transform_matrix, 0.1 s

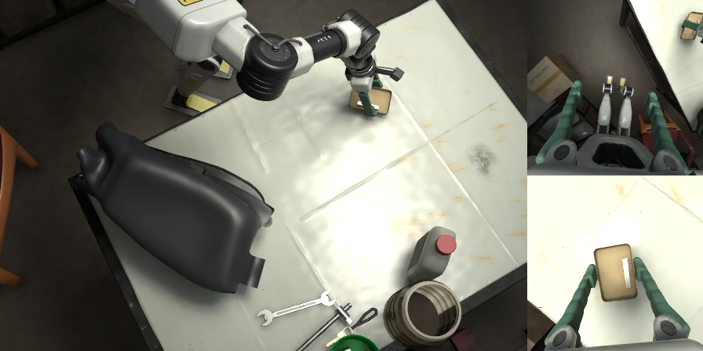R 669 -263 30, 34 1 -94, 5 -100 0, 72. L 429 80 392, 0 0 -100, 0 -100 0, 124. Camera 585 -1036 1541, -9 30 -95, 96 28 0
right matrix: 0.940 0.047 0.338 0.669 0.045 -0.999 0.012 -0.263 0.338 0.004 -0.941 0.030; gripper: 0.072
left matrix: 1.000 0.001 -0.001 0.429 0.001 -1.000 0.000 0.080 -0.001 0.000 -1.000 0.392; gripper: 0.124

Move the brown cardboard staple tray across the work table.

right matrix: 0.940 0.046 0.339 0.669 0.044 -0.999 0.012 -0.263 0.340 0.003 -0.941 0.021; gripper: 0.066
left matrix: 1.000 0.001 0.000 0.429 0.001 -1.000 0.000 0.080 0.000 0.000 -1.000 0.393
